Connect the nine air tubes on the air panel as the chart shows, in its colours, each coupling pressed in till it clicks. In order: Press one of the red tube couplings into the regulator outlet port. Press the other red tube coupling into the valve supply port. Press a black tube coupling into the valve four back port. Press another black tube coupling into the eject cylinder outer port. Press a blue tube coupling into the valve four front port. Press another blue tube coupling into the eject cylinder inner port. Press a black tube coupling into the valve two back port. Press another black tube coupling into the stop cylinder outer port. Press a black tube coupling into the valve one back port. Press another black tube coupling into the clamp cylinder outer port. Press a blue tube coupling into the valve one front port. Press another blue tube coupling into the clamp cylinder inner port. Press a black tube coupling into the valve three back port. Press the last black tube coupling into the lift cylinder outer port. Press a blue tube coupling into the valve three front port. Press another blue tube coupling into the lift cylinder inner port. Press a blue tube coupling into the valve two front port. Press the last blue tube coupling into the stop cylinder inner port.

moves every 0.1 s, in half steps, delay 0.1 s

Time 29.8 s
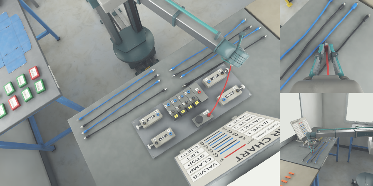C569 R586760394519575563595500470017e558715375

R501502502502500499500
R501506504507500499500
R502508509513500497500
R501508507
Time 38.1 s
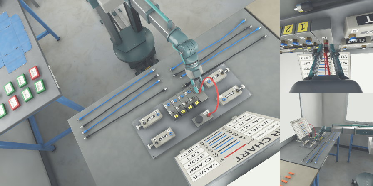C569 R532747333523575438594500535022e504703389

R498498504
R493492511
R482484523506502498500
R469476534512508495500
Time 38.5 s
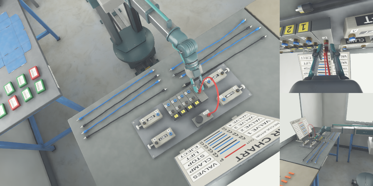C569 R532746334523575438594500535021e504703389

R456474537522514492500
R447478534531520487500
R441486523537524485500
R441494513541526484500
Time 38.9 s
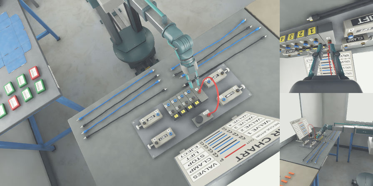C569 R525743340523581446596492528021e499698391

R441498505544528484500
R445502500544528484500
R445506497544528484500
R445508494544528484500
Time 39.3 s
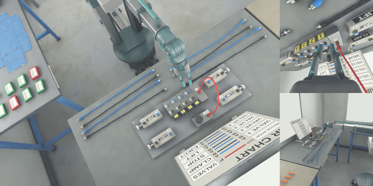C569 R516742340523589462597479510021e491693385

R445506494544528484500
R447506493544528484500
R447506493544528484500
R447506493544526484500
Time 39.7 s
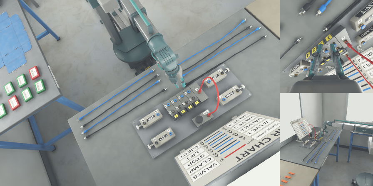C569 R508743340527594479595471490021e483691375

R444504492543526482500
R444504492543526482500
R444502492544526484500
R445504491544528484500
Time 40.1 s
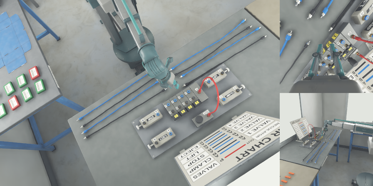C569 R499744338534594497589467469021e472692365

R448504491544528484500
R450504490544528484500
R450504490544526484500
R453506490544526484500
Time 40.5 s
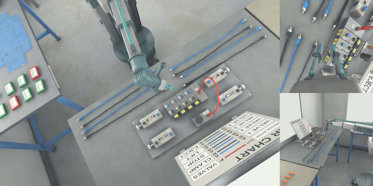C569 R491745337542590513580469449021e461694355

R453506490544526484500
R453506490543526482500
R453506490543526482500
R453506490544526484500
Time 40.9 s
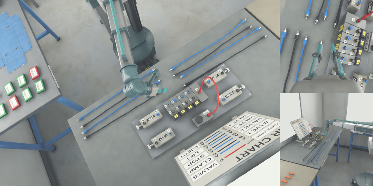C569 R484746335553581526569477432021e450699346

R455508491544526484500
R457512489544526484500
R461518491541526484500
R466522494537522485500
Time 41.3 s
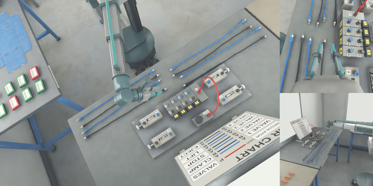C569 R477747334564569535557489419021e439706339

R476526497529518488500
R487528500522512492500
R496524501
R498516501506504498500
